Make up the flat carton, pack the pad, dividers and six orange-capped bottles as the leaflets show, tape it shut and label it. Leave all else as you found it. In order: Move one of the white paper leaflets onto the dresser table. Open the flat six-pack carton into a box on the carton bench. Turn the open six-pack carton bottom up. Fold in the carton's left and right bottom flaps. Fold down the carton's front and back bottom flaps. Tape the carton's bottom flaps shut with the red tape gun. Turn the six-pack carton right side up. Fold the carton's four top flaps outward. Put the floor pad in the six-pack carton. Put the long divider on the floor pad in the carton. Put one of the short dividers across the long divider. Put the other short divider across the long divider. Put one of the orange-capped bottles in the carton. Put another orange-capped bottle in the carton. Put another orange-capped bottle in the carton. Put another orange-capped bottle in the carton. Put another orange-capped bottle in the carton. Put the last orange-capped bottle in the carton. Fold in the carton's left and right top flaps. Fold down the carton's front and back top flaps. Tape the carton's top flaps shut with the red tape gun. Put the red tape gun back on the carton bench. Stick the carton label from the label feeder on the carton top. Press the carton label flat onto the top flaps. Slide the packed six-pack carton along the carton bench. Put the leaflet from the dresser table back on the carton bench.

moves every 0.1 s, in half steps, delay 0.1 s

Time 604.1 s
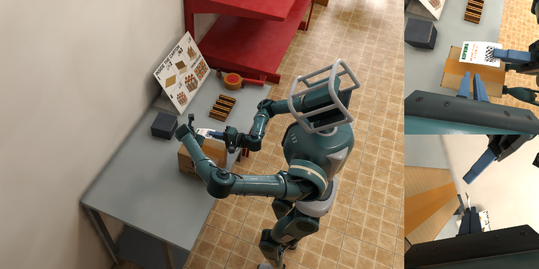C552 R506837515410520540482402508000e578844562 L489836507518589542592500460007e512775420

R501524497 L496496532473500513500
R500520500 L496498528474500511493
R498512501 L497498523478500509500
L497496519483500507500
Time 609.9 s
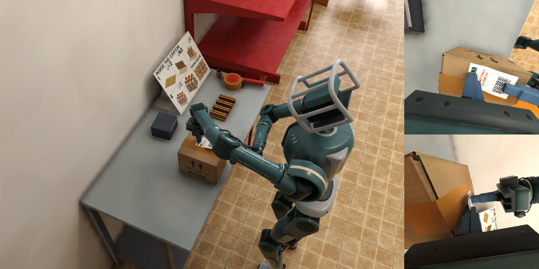C552 R508851513411520542481402508000e581850560 L491854519500600499592500460000e518776453

L498506501
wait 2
R500500500500500500514
R500498500500500500509
hold
R498498501
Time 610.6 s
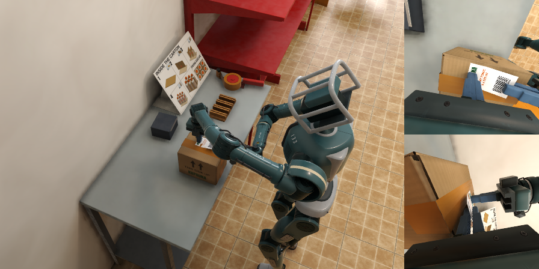C552 R508850513411520542481402508008e581849560 L491854519500600499592500460000e518776453

R500498500
hold
R504498498
R507498497
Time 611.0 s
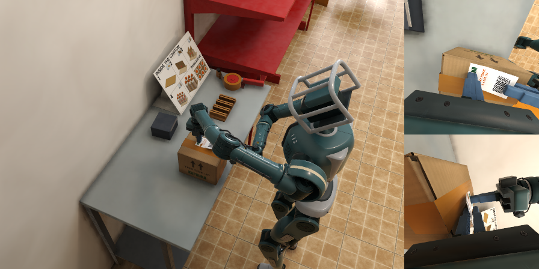C552 R508850513411520542482402508008e581849560 L491854519500600499592500460000e518776453

R511500495
R515502494
R518502492
R520500492
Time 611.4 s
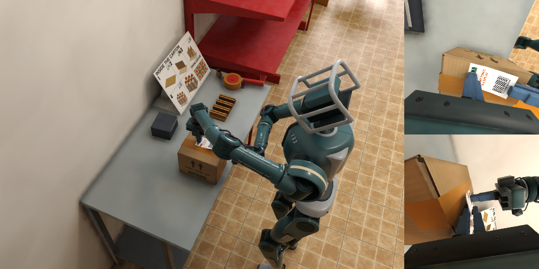C552 R511850511411520542481402508008e582850559 L491854519500600499592500460000e518776453

R520498492
R520498490e511514489
R518500492
R517500493e515518489
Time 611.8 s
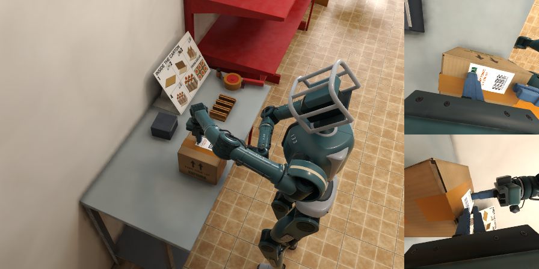C552 R516849509411520542481402508008e584853558 L491854519500600499592500460000e518776453

R509500496
hold
hold
hold
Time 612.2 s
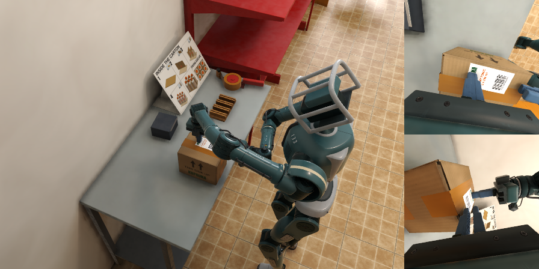C552 R518849509411520542482402508008e585854557 L491854519500600499592500460000e518776453

hold
hold
R498502501
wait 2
R508502494505498496500e506508493
R519500488510496494500
R530498483516494491500e515518483
R536498478521494489504e521524478
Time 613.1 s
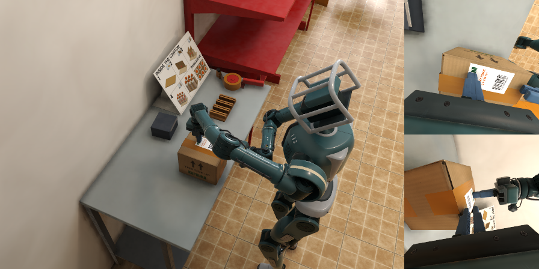C552 R520849507411521541478402502008e587856555 L491854519500600499592500460000e518776453

R535504479526492485500e520524476
R528508480530490483508e520520481
R515514485530490483500e520518485
R506520489530490483509e519514488
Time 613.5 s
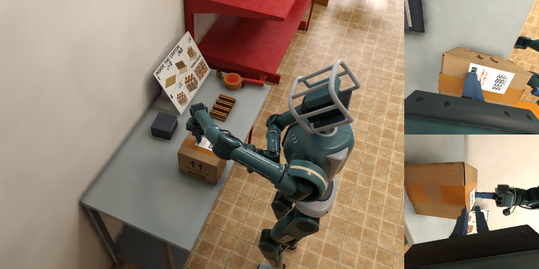C552 R527850503411523540468407482021e591861551 L491854519500600499592500460000e518776453

R497524493532490482500e518514492
R495526493532490482509e520514492
R496526495532490482500e520514492
R496526495532490482508e521512493
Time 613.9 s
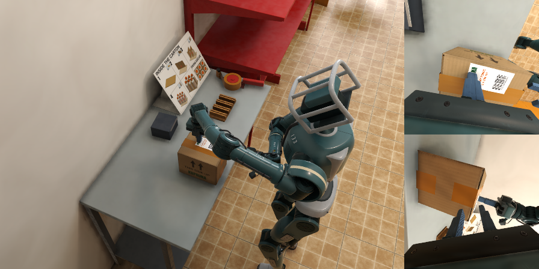C552 R527855501411525539459418459038e595864549 L491854519500600499592500460000e518776453

R496528495532490482500e520512492
R496528495532490482509e518512492
R497526493531488481500
R496524495531488481509
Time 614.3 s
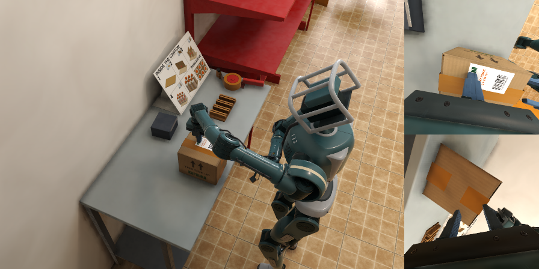C552 R527860500412527538454437438055e598866548 L491854519500600499592500460000e518776453

R496524495530490483500
R497526497532490482507
R496526495532490482500
R494526496532490482504
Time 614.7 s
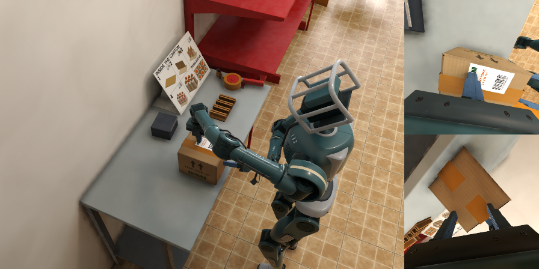C552 R526865499412530538452459422070e596864548 L491854519500600499592500460000e518776453

R490526498532490482500
R488528498531490481500
R488526498527490482500
R487524499526490485500
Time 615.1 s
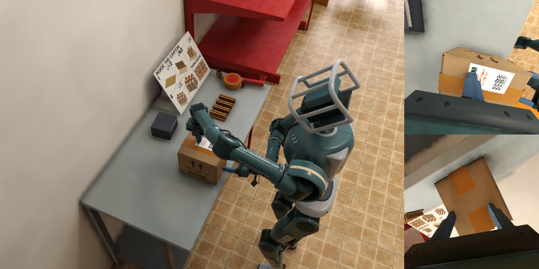C552 R524871498414532539455485412074e593863548 L491854519500600499592500460000e518776453

R487520499521492487500
R489516500516494491505
hold
hold
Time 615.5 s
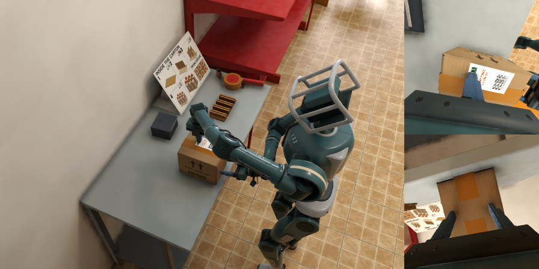C552 R522874498414533539459501409079e591862548 L491854519500600499592500460000e518776453

hold
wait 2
L502508499
R498502501500500500503 L505508496
L508508494498502501500
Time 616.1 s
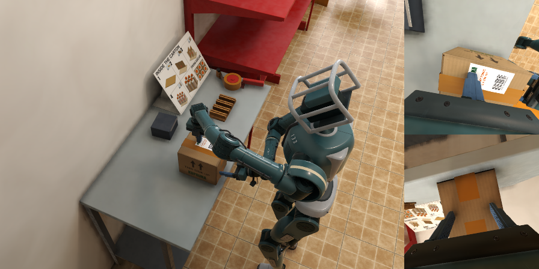C552 R522874498414533539459501409081e591862549 L491854519499600500592501460000e518776453

R500500500500500500495 L514508492
L518508490
L518508490499500498500
L514508492
